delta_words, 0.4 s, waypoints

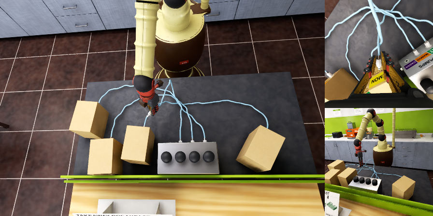R -157 967 373, -3 100 -4, 77 0 -63, 17. Base. Camera 1148, -10 93 36, 99 11 0

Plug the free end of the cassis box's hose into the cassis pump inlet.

R right 52 down 74 near 35 ccw 27 close 17 B500500500
